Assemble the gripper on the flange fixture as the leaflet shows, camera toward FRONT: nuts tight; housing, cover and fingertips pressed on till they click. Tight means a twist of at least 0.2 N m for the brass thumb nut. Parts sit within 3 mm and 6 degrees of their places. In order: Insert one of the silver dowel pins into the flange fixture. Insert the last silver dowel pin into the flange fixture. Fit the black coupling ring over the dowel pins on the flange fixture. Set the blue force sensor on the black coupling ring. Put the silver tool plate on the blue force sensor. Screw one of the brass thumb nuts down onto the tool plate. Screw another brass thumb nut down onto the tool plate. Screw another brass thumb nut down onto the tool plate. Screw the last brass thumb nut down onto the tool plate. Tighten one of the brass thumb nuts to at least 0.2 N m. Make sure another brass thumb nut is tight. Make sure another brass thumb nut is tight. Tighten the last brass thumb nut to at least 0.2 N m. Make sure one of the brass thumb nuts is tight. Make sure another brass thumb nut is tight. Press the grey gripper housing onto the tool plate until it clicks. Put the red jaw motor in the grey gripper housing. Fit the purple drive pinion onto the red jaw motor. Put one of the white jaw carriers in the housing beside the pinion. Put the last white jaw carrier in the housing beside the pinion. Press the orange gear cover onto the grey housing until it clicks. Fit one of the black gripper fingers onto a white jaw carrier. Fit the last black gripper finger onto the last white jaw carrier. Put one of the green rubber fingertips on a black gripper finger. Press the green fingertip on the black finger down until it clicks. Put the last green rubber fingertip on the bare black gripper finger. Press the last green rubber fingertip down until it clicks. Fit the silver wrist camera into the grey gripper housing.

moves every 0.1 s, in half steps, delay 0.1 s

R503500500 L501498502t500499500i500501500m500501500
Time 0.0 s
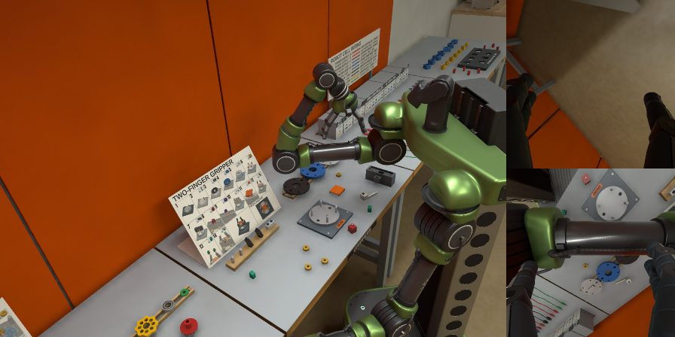C533 R563675566500600500400500490126t500425646i512574647m488574647e508696564 L495823398457588479589545505126t500575645i512426647m488426647e582779441

L502502496502494503500t500491500i500509500m500509500
L506506491505486506500t500488500i500512500m500512500
L507510483509478513500t500489500i500511500m500511500
L508514480512472516500t500489500i500511500m500511500
L516522478518458519500t500489500i500511500m500511500
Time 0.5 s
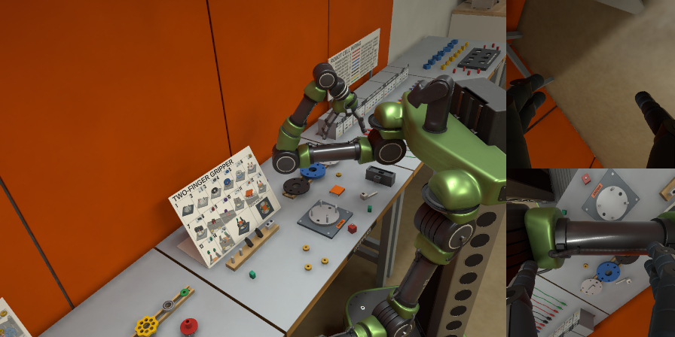C533 R563675566500600500400500490126t500425646i512574647m488574647e508696564 L496824395454586478586549515105t500562646i512440647m488440647e584780441

L536536481528440515500t500489500i500511500m500511500
L558552488541420510500t500489500i500511500m500511500
L576564499551406503500t500489500i500511500m500511500
L588574516556396496500t500489500i500511500m500511500
L592576532558390488500t500489500i500512500m500512500
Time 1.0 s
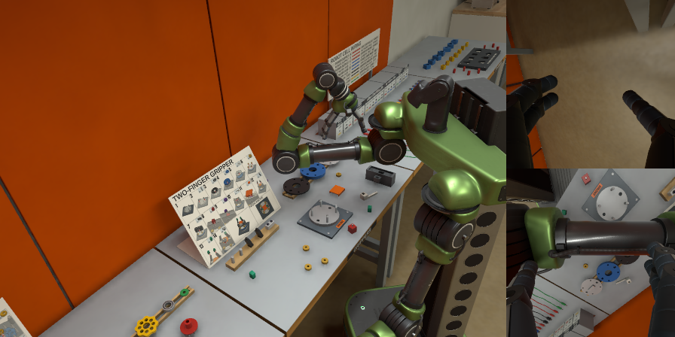C533 R563675566500600500400500490126t500425646i512574647m488574647e508697564 L506835394461589479560543568072t500545646i512456647m488456647e590781440

L592578549558388481500t500489500i500512500m500512500
L586578564556386475500t500488500i500512500m500512500
L568578574550384474500t500488500i500512500m500512500
L547576579541384475500t500496499i500503499m500503499
L526568577529390479500t500485495i500512497m500512497
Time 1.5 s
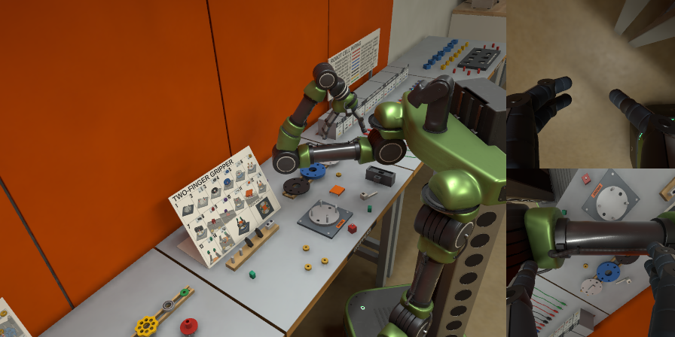C533 R563675566500600500400500490126t500425646i512574647m488574647e508697564 L522851406487599492493507600040t500529646i512472647m488472647e599784444

L511560571522404482500t500497499i500502499m500502499
L502546558513422488500t500486496i500511498m500511498
L499534543509444491500t500503502i500500501m500500501
L498520528505464494500t500493499i500506499m500506499
Lt500506503i500497502m500497502
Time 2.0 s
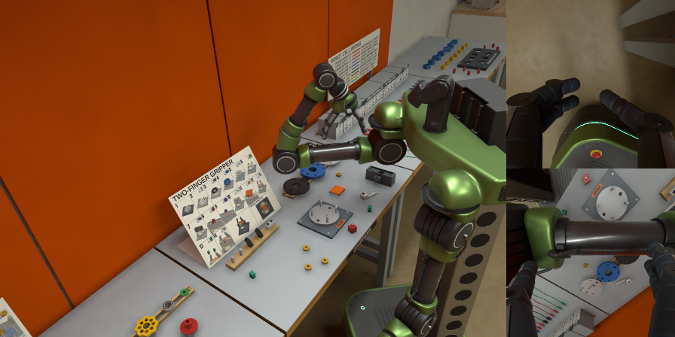C533 R563675566500600500400500490126t500425646i512574647m488574647e508697564 L523861417500600500444500583025t500521644i512479645m488479645e604785448

L499502506i500497501m500497501
hold
hold
Lt500501500
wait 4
R503498500 L502496499
R503494500 L502492499
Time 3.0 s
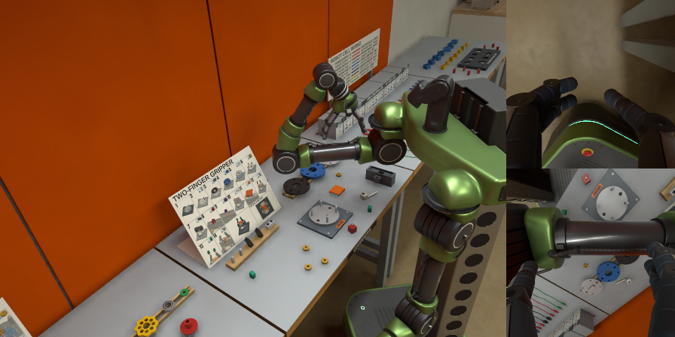C533 R563675566500600500400500490126t500425646i512574647m488574647e508697564 L523861418500600500442500581032t500525646i512476646m488476646e604785448

R503484500e500488500 L502482499e500486500
R501472502e500476500 L501472502e500472500
R501460502e500462500 L501460502e499456498
R503448500e500452500 L501450502e500448500
R503438500e500440500 L501438502e500444500
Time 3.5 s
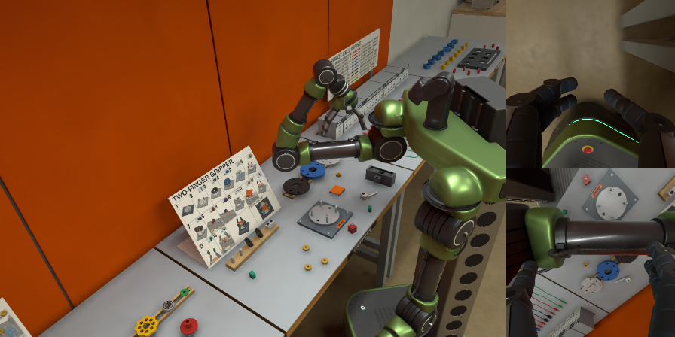C533 R562670566500600500400500490126t500425646i512574647m488574647e508691564 L523856418500600500442500581032t500525646i512476646m488476646e604779449

R503430500e500432500 L500430500e501444502
R503434500e500436500 L500432500e501444502
R503438500e500442500 L502438499e500444500
R503442500e500444500 L503442500e500444500
R503446500e500448500 L503444500e500444500
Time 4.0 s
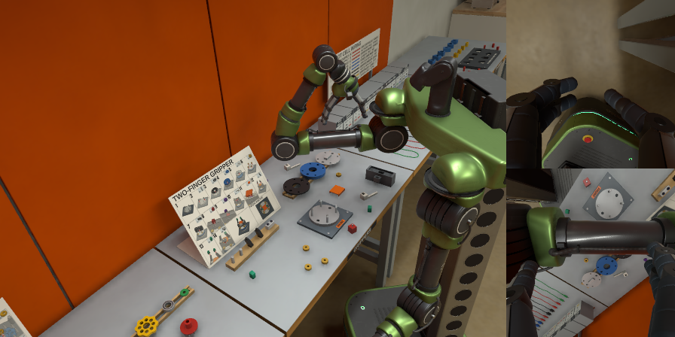C533 R563658566500600500400500490126t500425646i512574647m488574647e508678564 L523844418500600500442500581032t500525646i512476646m488476646e605768449

R503444500e500448500 L501442502e500444500
R503446500e500450500 L500444500e499444498
R503446500e500450500 L500446500e497444500
R503444500e500448500 L500444500e499444498
R503446500e500448500 L500444500e499444498
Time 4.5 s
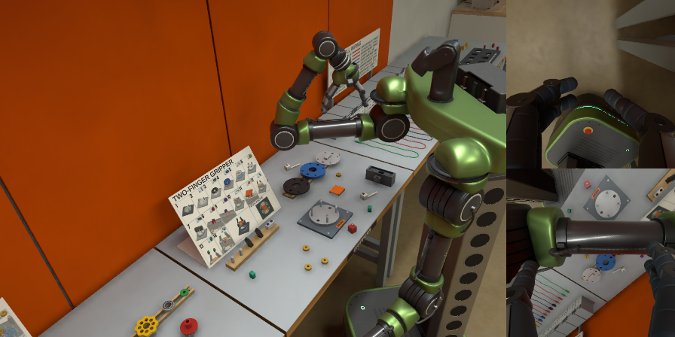C533 R563647566500600500400500490126t500425646i512574647m488574647e508667564 L523833418500600500442500581032t500525646i512476646m488476646e605757449

R503442500e500446500 L500442500e500444500
R503444500e500448500 L503444500e500444500
R503444500e500446500 L503444500e500444500
R503446500e500450500 L503446500e499444498
R503446500e500450500 L500446500e499444498
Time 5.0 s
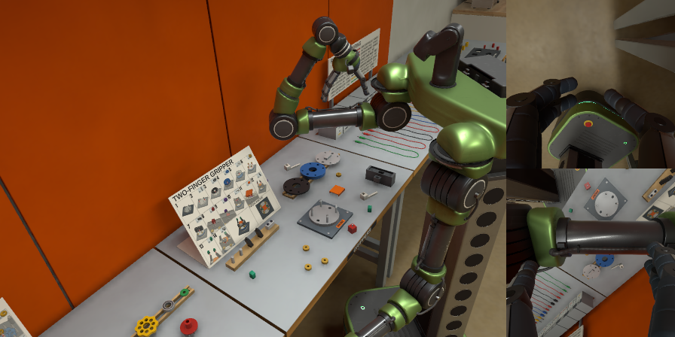C533 R563636566500600500400500490126t500425646i512574647m488574647e508656564 L523822418500600500442500581032t500525646i512476646m488476646e605746449

R501446502e500450500 L500446500e499444498
R501444502e500448500 L500442500e499444498
R503444500e500446500 L500442500e500444500
R503442500e500446500 L503442500e500444500
R503442500e499446498 L503442500e500444500
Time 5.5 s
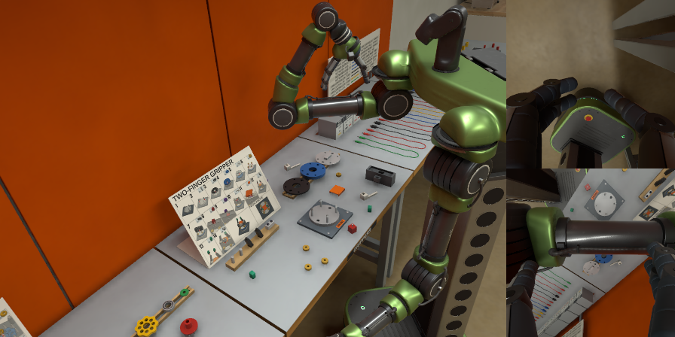C533 R562625566500600500400500490126t500425646i512574647m488574647e508645564 L523811418500600500442500581032t500525646i512476646m488476646e605735449

R503444500e500448500 L503444500e499444498
R503450500e500454500 L500450500e497444500
R503460500e502464499 L500460500e496446498
R503472500 L500470500e496460498
Le497476500
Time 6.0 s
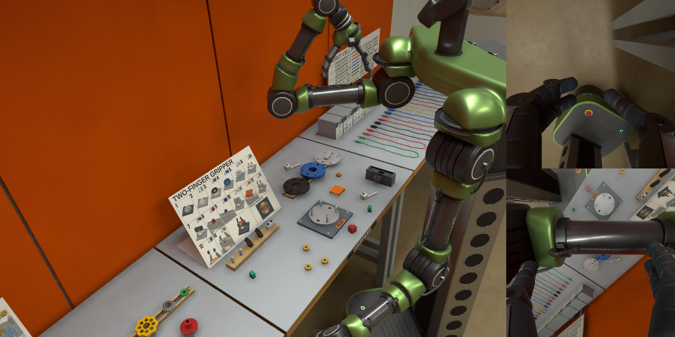C533 R562615566500600500400500490126t500425646i512574647m488574647e508636564 L523801418500600500442500581032t500525646i512476646m488476646e604725449

hold
hold
hold
hold
R503492500e500496500 L503492500e500494500
R503484500e500486500 L503484500e500484500
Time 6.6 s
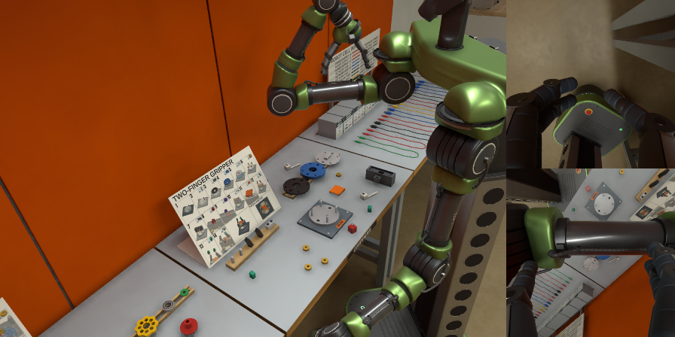C533 R562614566500600500400500490126t500425646i512574647m488574647e508635564 L523799418500600500442500581032t500525646i512476646m488476646e604723449

R503472500e500474500 L503472500e499472498
R503460500e500462500 L501460502e499460498
R503448500e500452500 L501448502e500452500
R503436500e500440500 L500436500e500448500
R504434502e500438500 L502434499e500446500
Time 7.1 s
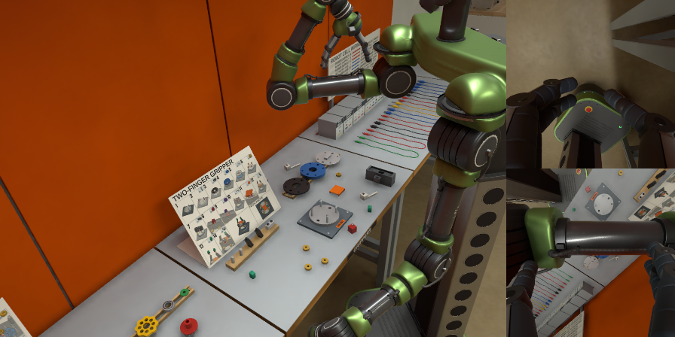C533 R562606566500600500400500490126t500425646i512574647m488574647e508627564 L523792418500600500442500581032t500525646i512476646m488476646e604716449

R504436502e500438500 L502434499e500446500
R503444500e500446500 L503442500e500446500
R503446500e500448500 L501444502e500446500
R503448500e500450500 L501448502e499446498
R503444500e500448500 L501444502e499446498
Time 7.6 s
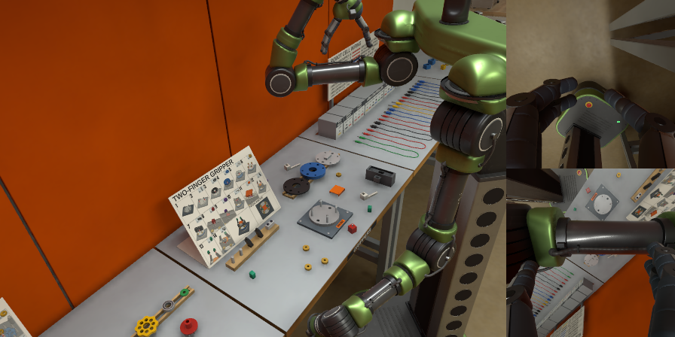C533 R562594566500600500400500490126t500425646i512574647m488574647e508615564 L523780418500600500442500581032t500525646i512476646m488476646e605705449

R503446500e500448500 L500444500e499446498
R503446500e500450500 L502444499e499446498
R503448500e500450500 L503448500e499446498
R503444500e500448500 L503444500e499446498
R503444500e500448500 L501444502e499446498
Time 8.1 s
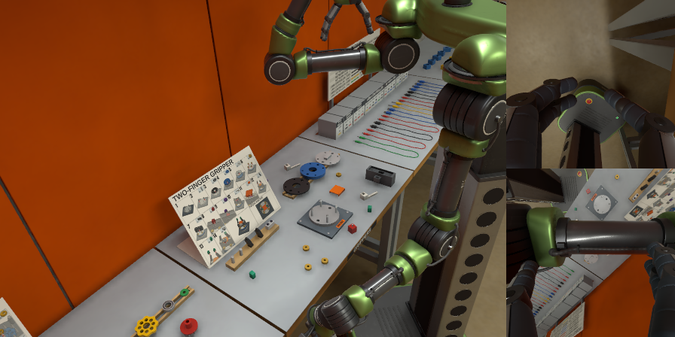C533 R562583566500600500400500490126t500425646i512574647m488574647e508605564 L523769418500600500442500581032t500525646i512476646m488476646e605695449

R503446500e500448500 L501444502e499446498
R504448502e500452500 L501448502e497446500
R504446502e500450500 L502446499e499446498
R504448502e500450500 L502448499e499446498
R503446500e500450497 L502446499e499446498
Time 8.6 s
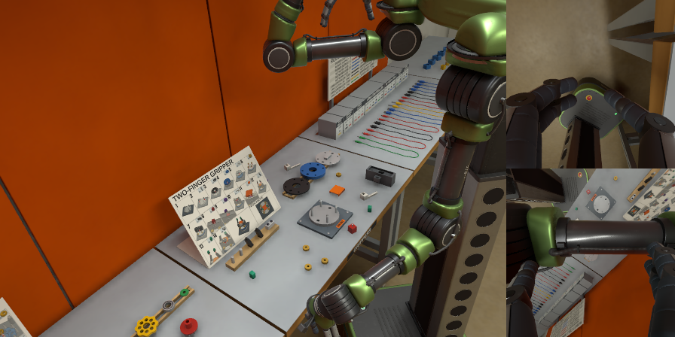C533 R562573566500600500400500490126t500425646i512574647m488574647e508594564 L523758418500600500442500581032t500525646i512476646m488476646e605684449

R503446500e500450497 L503446500e499446498
R503444500e500448497 L501444502e499446498
R503446500e500450500 L501446502e499446498
R504446499e500450500 L501446502e499446498
R503446500e500450500 L503444500e499446498
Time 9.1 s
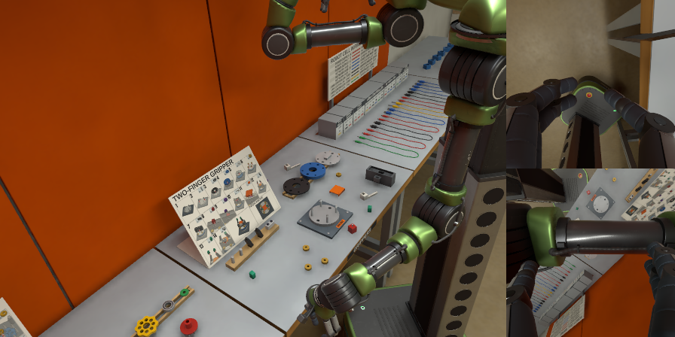C533 R562562566500600500400500490126t500425646i512574647m488574647e508583564 L523748418500600500442500581032t500525646i512476646m488476646e605674449

R503446500e500450500 L502444499e499444498
R503452500e500456500 L502450499e496444498
R504462502e502464499 L503460500e495446496
R504474502 L501472502e496462498
Le497478500
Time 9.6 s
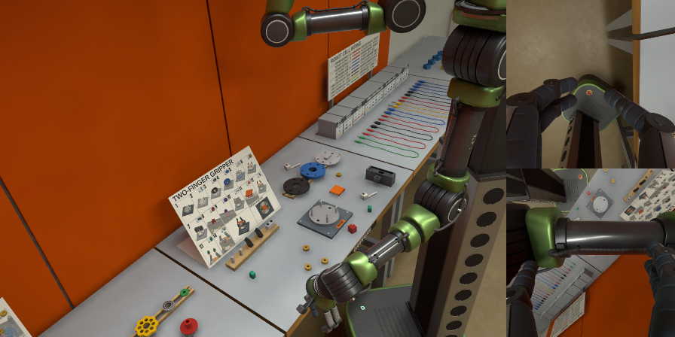C533 R562553566500600500400500490126t500425646i512574647m488574647e508575564 L523739418500600500442500581032t500525646i512476646m488476646e604663449

hold
R503496500
L502498499
hold
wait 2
B501501496
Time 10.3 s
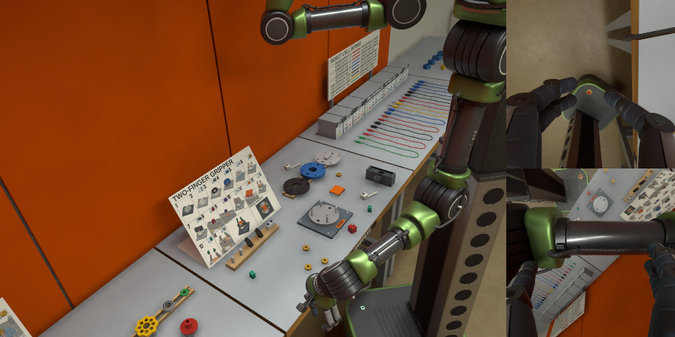C533 R562553566500600500400500490126t500425646i512574647m488574647e508574564 L523738418500600500442500581032t500525646i512476646m488476646e604662449

B502504487
B505507475
B507511463
B509514453
B511517443
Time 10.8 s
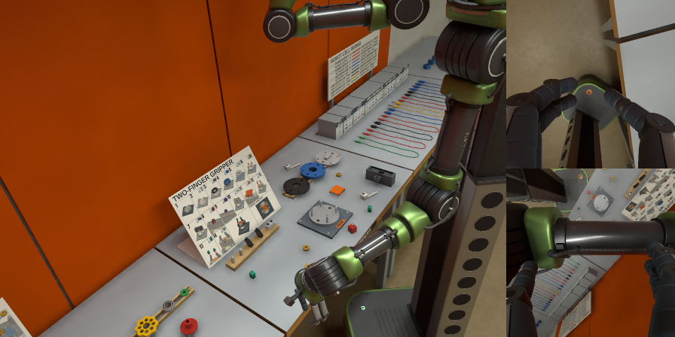C533 R566553568500600500400500500126t500425646i512574647m488574647e512574572 L512738424500600500450500587032t500525646i512476646m488476646e596662447

B513519434
B515521427
B516522422
B516523419
B516523418
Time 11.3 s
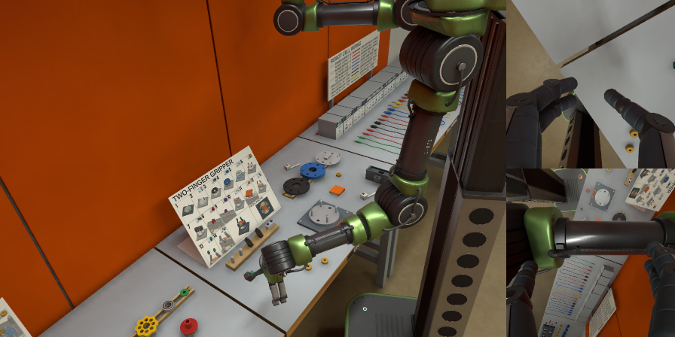C533 R575553571500600500403500526126t500425646i512574647m488574647e524574589 L486738446500600500475500597032t500525646i512476646m488476646e573662446

B517523418
B516522421
B515521425
B513520432
B512518439
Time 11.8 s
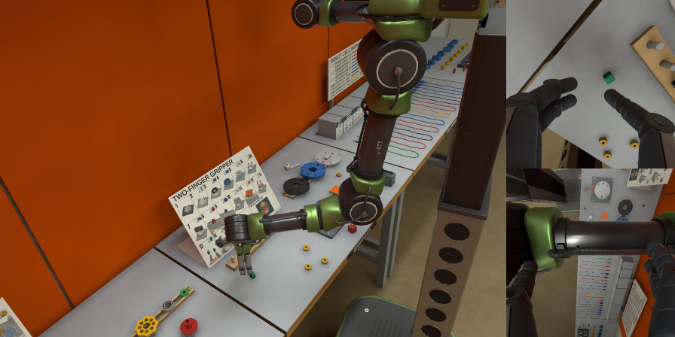C533 R586553571500600500414500552126t500425646i512574647m488574647e542574602 L466738476500600500502500600032t500525646i512476646m488476646e550662452

B510515449
B508512459
B506508470
B503505482
hold
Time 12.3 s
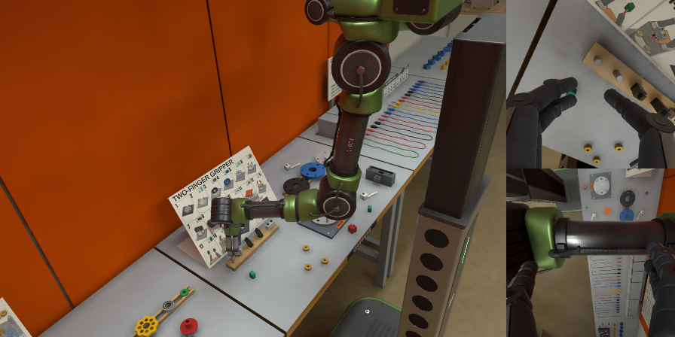C533 R591552571500600500422500563126t500425646i512574647m488574647e552574607 L459738492500600500516500599032t500525646i512476646m488476646e539662458

hold
hold
hold
hold
hold
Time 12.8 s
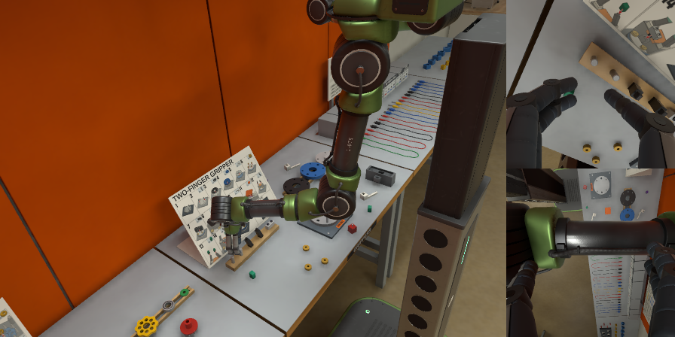C533 R592552570500600500422500563126t500425646i512574647m488574647e552574607 L460738492500600500516500599032t500525646i512476646m488476646e539662458

E505501
E526504
E558508
E593513
E616516
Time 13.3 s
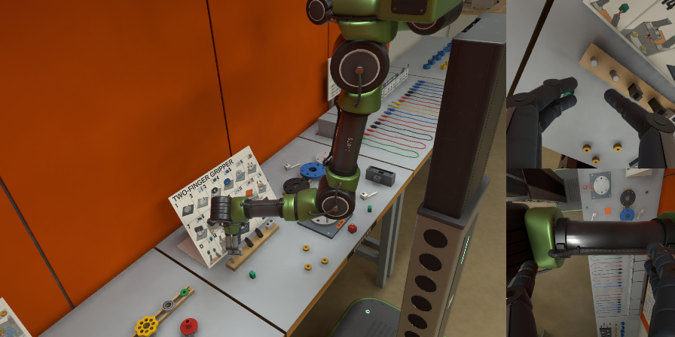C533 R591552571500600500422500563126t500425646i512574647m488574647e552574607 L459738492500600500516500599032t500525646i512476646m488476646e539662457

E623517
E610515
E580511
hold
hold
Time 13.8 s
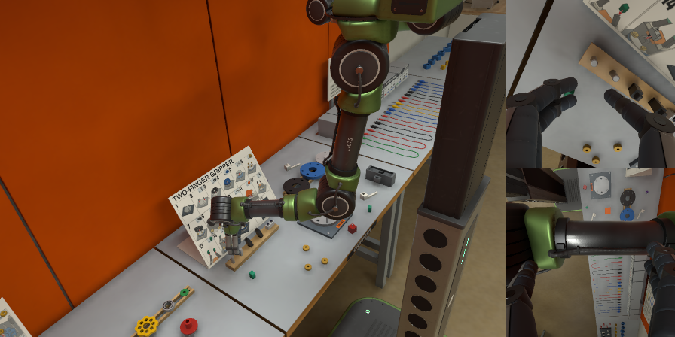C533 R591553571500600500422500563126t500425646i512574647m488574647e552574607 L459738492500600500516500599032t500525646i512476646m488476646e539662458

hold
hold
hold
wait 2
R493494508487500487500 L489514506
R482488519474500474500 L477530513
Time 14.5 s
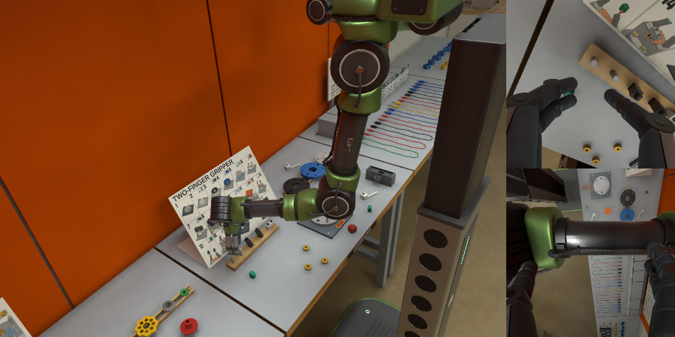C533 R591552571501600499422501563126t500425646i512574647m488574647e552575607 L459739492500600500516500599032t500525646i512476646m488476646e539662458

R468482534455500454500 L468542518
R461474541440500438500 L470542517
R472456533426500421500 L479530512
R488434517416500408500
R502410506410500401500
